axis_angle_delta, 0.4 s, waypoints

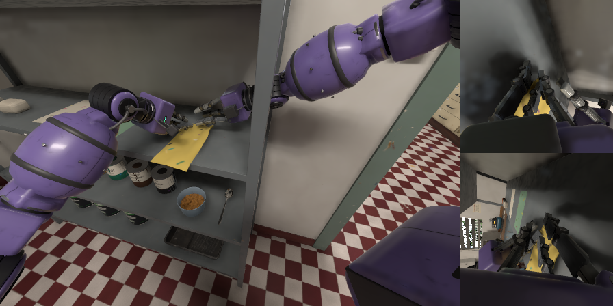R 733 -223 968, 69 60 -41, -25 -33 -91, 19. L 762 -155 940, 51 -63 -59, 23 -56 79, 9. Camera 214 -42 1231, 68 -38 -62, -48 -87 0

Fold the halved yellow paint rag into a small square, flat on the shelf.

right position: -0.1 -0.2 -1.7
left position: 0.0 0.0 0.0; rotation: 0.41 -0.89 0.17 0.1; gripper: 0.9
